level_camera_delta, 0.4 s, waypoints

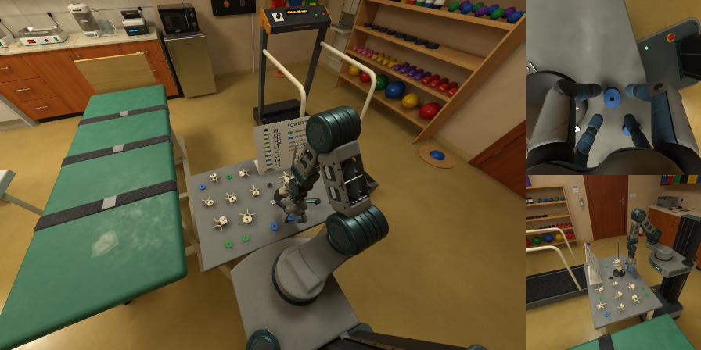R 145 809 388, 0 100 0, -72 0 -70, 62, tips 0 -41 158, 40 0 157, 0 40 157, -40 0 157. Base. Head -22 52. Camera 854, 0 78 62, 100 0 0

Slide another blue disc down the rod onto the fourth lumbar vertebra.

R498529503500495500501t500500500i500500500r500500500
